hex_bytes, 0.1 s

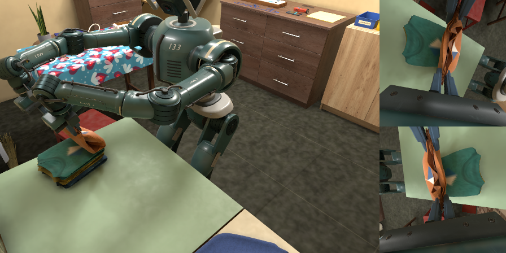R -469 555 775, 34 94 8, -55 27 -79, 7. L -373 554 703, -1 94 35, 60 -27 75, 8. Base. Camera 738, 0 61 79, 100 1 0

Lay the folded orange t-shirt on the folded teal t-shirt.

7ED86581B7D5803812F487F279E81D824805807EFD800800800
